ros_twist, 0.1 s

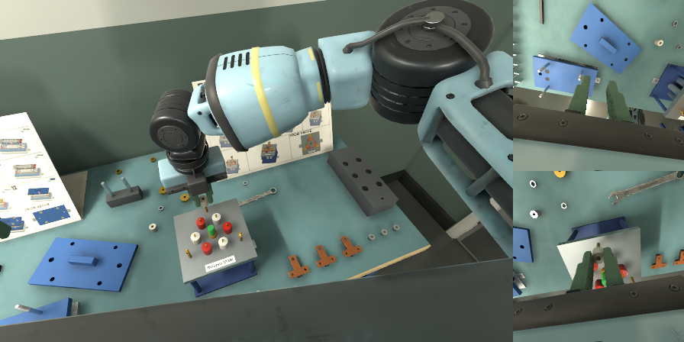R 416 70 179, 0 0 -100, 23 -97 0, 16. L 341 398 251, 0 0 -100, 22 -98 0, 26. Base. Head -7 50. Camera 121 -9 613, 63 -8 -77, -12 -99 0

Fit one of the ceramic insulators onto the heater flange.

right_twist: {linear: {x: -0.001, y: -0.001, z: -0.084}, angular: {x: 0.00, y: 0.00, z: 0.00}}
right_gripper: {position: 0.000}
left_twist: {linear: {x: 0.000, y: 0.000, z: 0.000}, angular: {x: 0.00, y: 0.00, z: 0.00}}
left_gripper: {position: 0.026}
cmd_vel: {linear: {x: 0.000, y: 0.000}, angular: {z: 0.00}}
head: {pan: 0.00, tilt: 0.00}
